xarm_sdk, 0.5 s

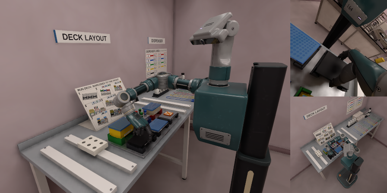R 372 87 53, -1 1 -100, -100 0 1, 82, tips 15 -3 125, 24 93 126, 6 94 126, -10 43 56, -22 42 51. Base. Camera -23 642 489, 52 -80 -30, -84 -54 -4
arm.set_servo_cartesian([371.8, 86.7, 52.7, 179.5, 0.4, -89.8])
arm.set_gripper_position(724)
arm.move_thumb(15.0, -3.4, 125.4)
arm.move_index(23.5, 93.2, 126.3)
arm.move_middle(5.8, 93.6, 125.8)
arm.move_ring(-10.2, 42.9, 55.7)
arm.move_little(-22.1, 41.6, 50.7)
base.move(0.0, 0.0, 0.0)

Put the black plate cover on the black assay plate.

arm.set_servo_cartesian([372.4, 86.6, 57.1, 179.5, 0.3, -89.8])
arm.set_gripper_position(808)
arm.move_thumb(14.8, -7.8, 124.4)
arm.move_index(23.6, 100.6, 126.2)
arm.move_middle(5.9, 102.1, 125.8)
arm.move_ring(-10.2, 42.5, 57.6)
arm.move_little(-21.9, 41.1, 52.1)
base.move(0.0, 0.2, 0.0)
